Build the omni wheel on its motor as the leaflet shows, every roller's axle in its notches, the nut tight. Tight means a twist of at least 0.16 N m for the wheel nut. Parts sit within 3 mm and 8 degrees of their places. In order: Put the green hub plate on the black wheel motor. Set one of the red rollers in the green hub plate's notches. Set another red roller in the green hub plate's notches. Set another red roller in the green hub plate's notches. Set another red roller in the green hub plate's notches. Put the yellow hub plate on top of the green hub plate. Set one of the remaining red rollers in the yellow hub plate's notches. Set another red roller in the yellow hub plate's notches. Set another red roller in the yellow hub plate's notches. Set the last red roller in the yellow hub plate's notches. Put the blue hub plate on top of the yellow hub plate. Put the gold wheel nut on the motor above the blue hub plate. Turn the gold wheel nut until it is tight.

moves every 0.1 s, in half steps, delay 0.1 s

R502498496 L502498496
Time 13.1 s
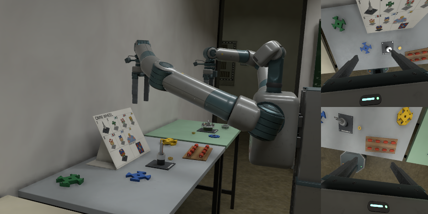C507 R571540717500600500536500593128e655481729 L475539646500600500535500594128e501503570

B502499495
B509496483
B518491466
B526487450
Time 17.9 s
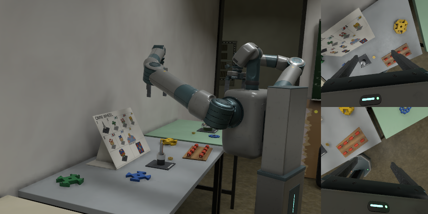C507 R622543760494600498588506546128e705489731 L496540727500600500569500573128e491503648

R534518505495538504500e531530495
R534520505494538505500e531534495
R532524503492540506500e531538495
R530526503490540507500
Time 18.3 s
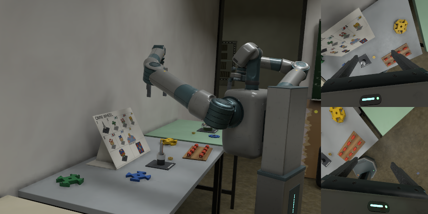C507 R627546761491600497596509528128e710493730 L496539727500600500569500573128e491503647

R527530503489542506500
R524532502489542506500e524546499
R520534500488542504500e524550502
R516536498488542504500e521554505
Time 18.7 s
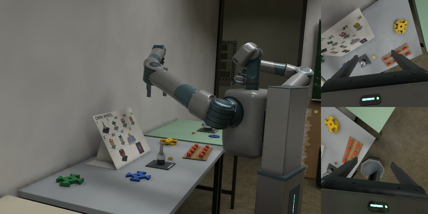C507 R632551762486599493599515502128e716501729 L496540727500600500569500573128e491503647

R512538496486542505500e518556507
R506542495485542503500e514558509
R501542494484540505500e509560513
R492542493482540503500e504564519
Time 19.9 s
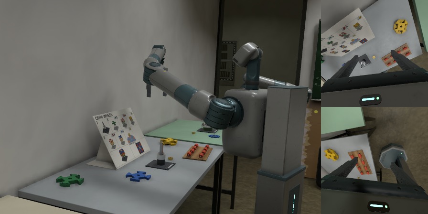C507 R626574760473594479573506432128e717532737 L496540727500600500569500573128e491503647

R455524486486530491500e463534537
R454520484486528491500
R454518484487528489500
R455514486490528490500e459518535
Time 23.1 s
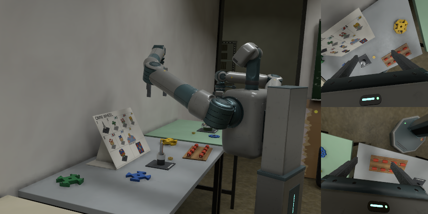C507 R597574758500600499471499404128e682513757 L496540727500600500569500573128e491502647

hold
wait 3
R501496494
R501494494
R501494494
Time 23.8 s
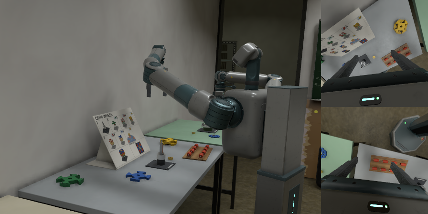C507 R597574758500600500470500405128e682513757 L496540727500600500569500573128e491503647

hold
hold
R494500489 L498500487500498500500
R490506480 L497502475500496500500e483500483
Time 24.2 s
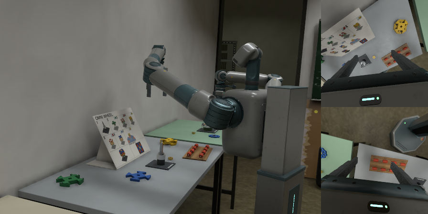C507 R597573758500600500470500405128e682513757 L496540727500600500569500573128e491503647

R479516461 L490508456502490499500e462490458
R467526445502500499460 L484514435502486499500e448478429
R455540426500500500460 L474524410500480500500e437470405
R448552412500500500460 L467532395500478500500e431480397
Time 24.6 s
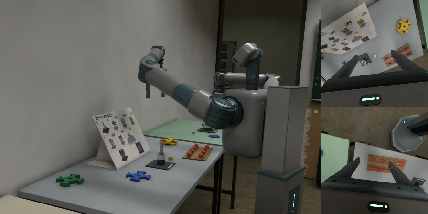C507 R593577752500600500470500405096e678511758 L494541720500600501564500577128e485501640

R443562405500500500464 L461538387499474498500e429496391
R440566402 L459540384499474498500e429518393
R440568402 L453542383499472498500e435524394
R440570402 L451544382499472498500e439530391
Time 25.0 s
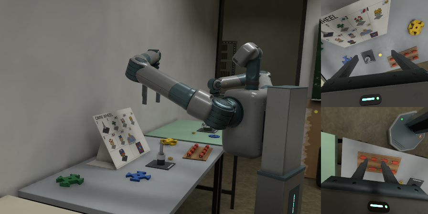C507 R583588736501600501470501405051e665508761 L487548701499600501552500585128e472499621

R442572401 L447544385499472498500e447530390
R442574404 L446544386499472498500e452534391
R444574407 L443544388499472498500e459534391
R447574415 L442546391499472498500e465536392
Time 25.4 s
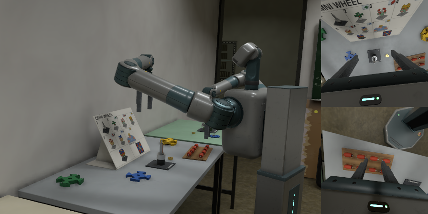C507 R573600720501600501470501405051e643507763 L478556681500600501537499593128e462503601

R457568428 L441548392499474498500e472536394
R469558444 L437548395500474500500
R480542463 L437548397500472500500
R489528478 L435548399498472501500
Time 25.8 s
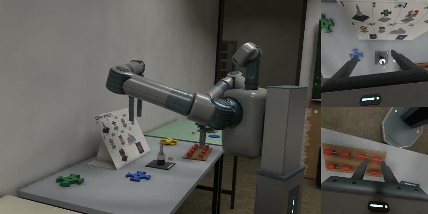C507 R565612708501600500470501405051e622511762 L467565663500600501521499598128e457509581

L434548400497472500500
L430550402497472500500e498538407
L428552406500472500500e502538412
L427552407500472500460e506536414
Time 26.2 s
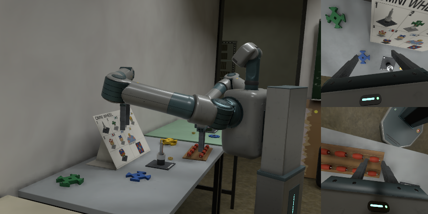C507 R564615706501600500470500405051e618514762 L453575644500600500502500600128e456518559

L425552409500472500460e508538420
L424552410498472501460e509538428
L422554414498474501482e511536435
L421554416498474501500e511532445
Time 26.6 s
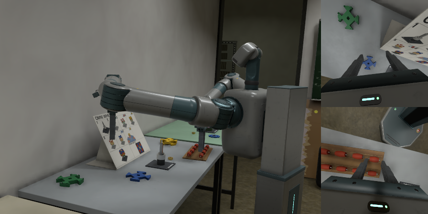C507 R564615706500600500470500405051e618514762 L441583630501600501487500599078e457523548

L420556418500474500500e512530449
L418556419500472503500
L418558422500472503500
L415560426500472503500
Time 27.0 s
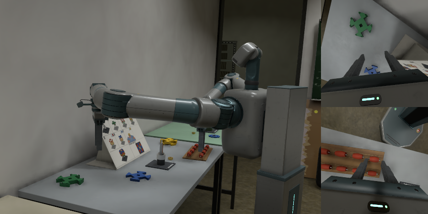C507 R564615706500600500470500405051e618514762 L425595614501600500469500595078e460530536

L415564428500472500500
R503500500 L414566434500472500500
L421570439500472503500
L426568447500474503500
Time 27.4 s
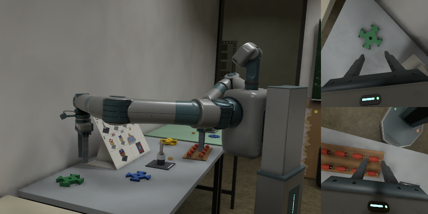C507 R564615706500600500470500405051e618514762 L411605604501600501456500590078e460534534

L439566458500478503500
L455558469500482503500e493514518
L473544483500488503500
L487526492
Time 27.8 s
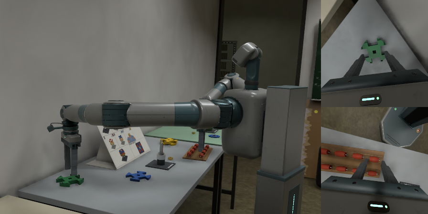C507 R564615706500600500470500405051e618514762 L400618596501600500444500583078e459538535

L496512498
hold
L503498500500498500500
hold
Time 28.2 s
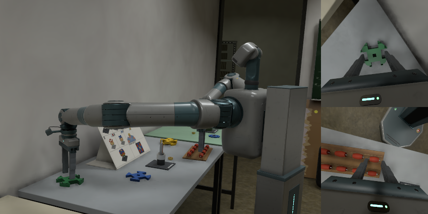C507 R564615706500600500470500405051e618514762 L399620596500600500443500582078e459538536

hold
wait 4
R504500502 L506494501
R505500504
hold
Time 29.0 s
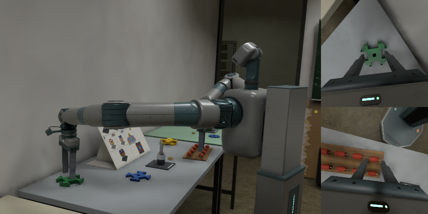C507 R564615706500600500470500405051e618514762 L400619596500600500442500582078e459538536

hold
L503496500
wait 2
L504500502
L506506501
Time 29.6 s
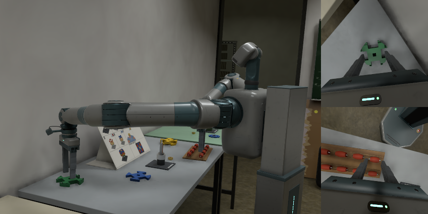C507 R564615707501600500470500405051e618514763 L400619596500600500442500582078e459538536

L507514502
L508520501
L507524502
L506524501
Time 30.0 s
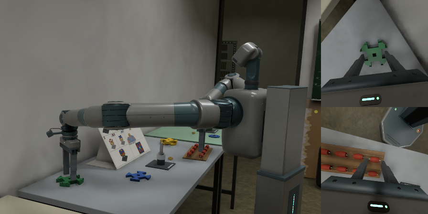C507 R564615707500600500470500405051e618514763 L401622596500600500442500582078e459539536

L503520500
L503514500
L503508500
hold
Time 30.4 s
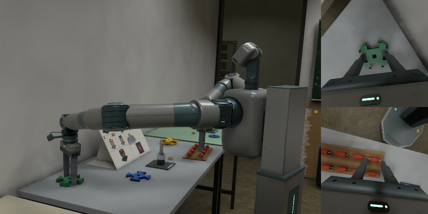C507 R564615707500600500470500405051e618514763 L401626596500600500442500582078e459541536

hold
L503496500500498500460
L503496500500500500460
L503496500500500500460
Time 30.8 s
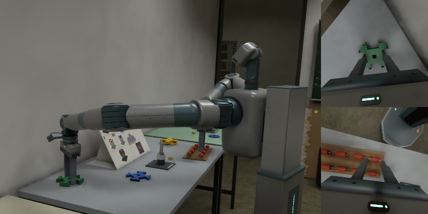C507 R564615707500600500470500405051e618514763 L401626596500600500442500581057e459541536

L503496500501500502490
L503496500501500502490
L503490500500500500490
L507482502500502500500
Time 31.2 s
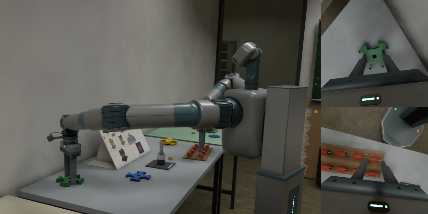C507 R564615707500600500470500405051e618514763 L401626596500600501442499581057e459541536

L517468510498506501500
L533454521498510501500
L554444537500516500500
L573440548500522500500
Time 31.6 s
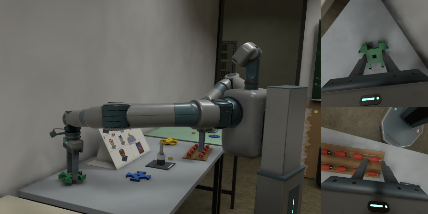C507 R564615707501600500470500405051e618514763 L404621599500600500445500584057e460539535

L588440559500526500500
L597442565499528498500e497480510
L603444569500528497500e495478516
L604448570500530497500e492478523
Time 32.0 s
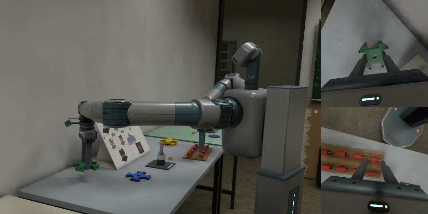C507 R564615707501600500470500405051e618514763 L418611609499600500459499591057e460536534

L607450571500530497500e489478533
L606452573499530498500e487478539
L606454573499528498500e486476548
L606454573500528500500
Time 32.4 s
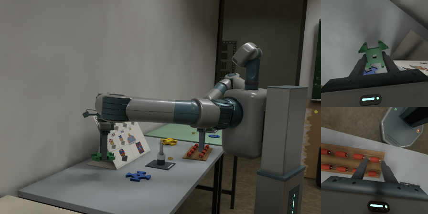C507 R564615707501600500470500405051e618514762 L436603621500600500475500597057e459532538

L608456572502528499500
L608456572502528499500
L608460572500528497500
L609462574499530498500e485470588
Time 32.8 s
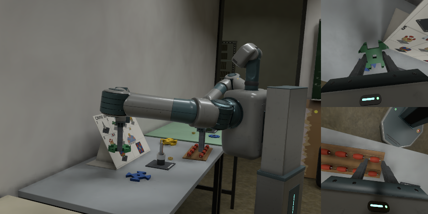C507 R564615707501600500470500405051e619514762 L454596634499600501492499600057e456529547

L607462575499530498500e488466591
L609464574500530500500e491466596
L608466572502528499500e495472598
L608468572502528499500e500472604
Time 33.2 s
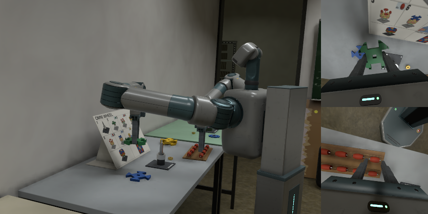C507 R564615707501600500470500405051e618514762 L472590647499600500510500600057e454523562

L608472572502528499500e506472612
L609476574500528500500e509474617
L604484570500528500500e513478612
L593492563500524500500
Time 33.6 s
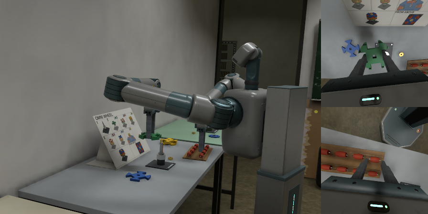C507 R564615707501600500470500405051e618514762 L493585661499600500528500596057e455517585

L573504548502520499500
L552514534502514499500
L531518519502510499500
L516516508
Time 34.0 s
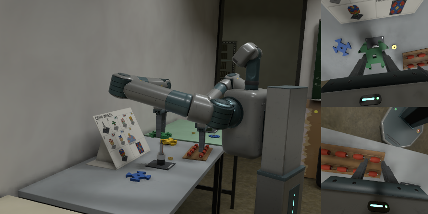C507 R565615707500600500470500405051e618514762 L503587668500600500538500593057e457516597

L507510502
hold
hold
hold
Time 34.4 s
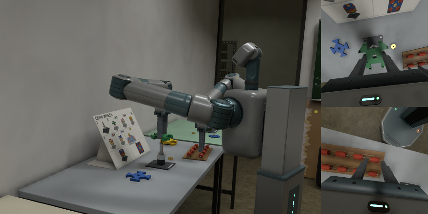C507 R565615707500600500470500405051e618514762 L504589669500600500539500592057e457517598

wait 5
L499500496
hold
hold
hold
hold
L503504498
L502510496
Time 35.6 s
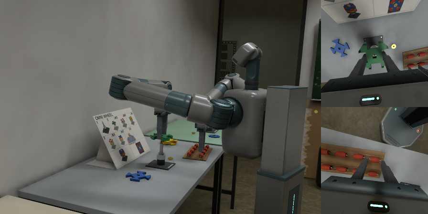C507 R565615707500600500470500405051e618514762 L504589669500600501539500592057e457518598

L502520496
L502528496
L502536496
L503542498
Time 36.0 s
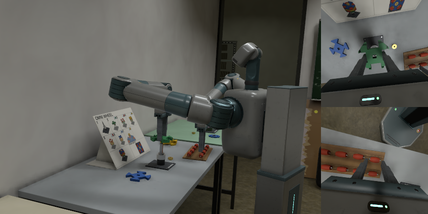C507 R565615707500600500470500405051e618514762 L504592668500600500539500592057e457520598

L502548499
L502550499500502500500e496526505
L500550497
L500542497
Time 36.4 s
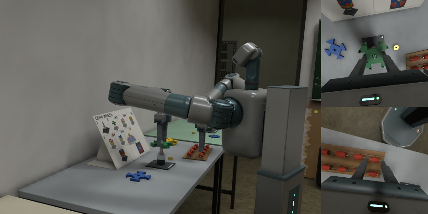C507 R565615707500600500470500405051e618514762 L504600668500600501539499592057e456525598

L500534497
L500526497
L500518497
L500512497
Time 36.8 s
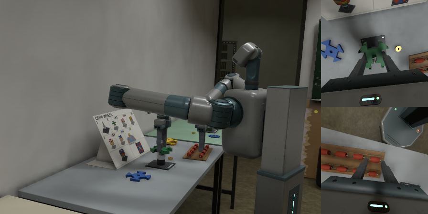C507 R565615707500600500470500405051e618514762 L504607668500600500539500592057e456528599

hold
hold
hold
L500498497500500500517
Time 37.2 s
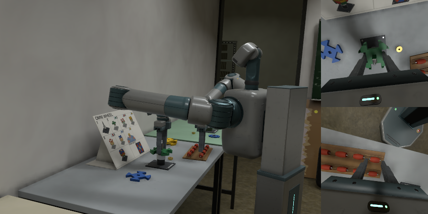C507 R565615707500600500470500405051e618514762 L504609668500600500539500592057e456529599

hold
hold
hold
R502500499
R500506500 L502490499
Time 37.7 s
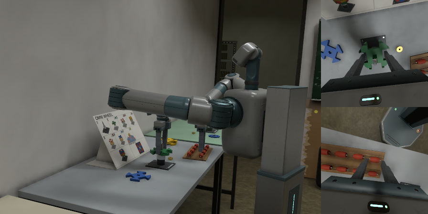C507 R564615707500600500470500405051e618514762 L504609668500600500539500592074e456529599

R499512498 L502478499
R497522500 L500458497
R497528500 L499440496
R497528500 L497420490
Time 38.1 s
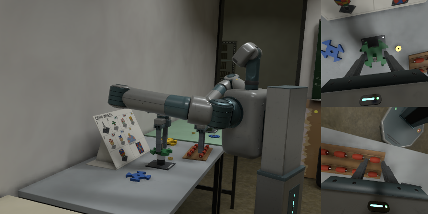C507 R564618707501600500470500405051e618516763 L504605668500600501539500592074e456528599

R499520498 L494402485
R500510497 L490392473e504436462
Re497500500 L482388461
L474392445
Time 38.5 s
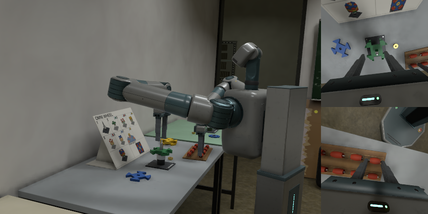C507 R564621707501600500470500405051e616519763 L502588665500600501539499592074e456519595

R502498499500500500460 L467400432
R502498499500500500460 L460414418
R502498499500500500461 L452426408
L449442401e502494384
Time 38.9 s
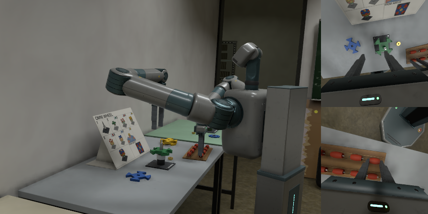C507 R564621707500600500470500405039e616518763 L496572654500600501539499592074e457511581

L446452396e506502384
L445464391e509512381
L443472388e513524379
R500492500 L441482387e518532380
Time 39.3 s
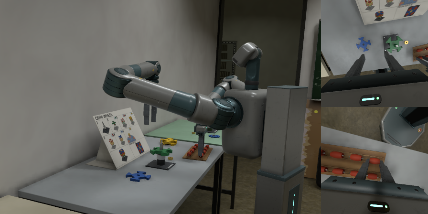C507 R564621707500600500470500405039e616518763 L487564636500600501539499592074e457511559

R499484498500496500500 L441490387e524536381
R492472496501488502500 L441496387
R486464491501478502500 L443500388
R474456485500468500500 L445504391
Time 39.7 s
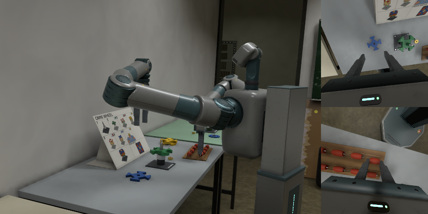C507 R563618706500600500474500403039e616517763 L476562616500600501539499592074e461517537

R462456478500462500500 L449508396
R451458474499456498500e451470477 L455510412
R445462473500454500500e447472475 L462510428
R441464471500454500500e443476473 L476508451
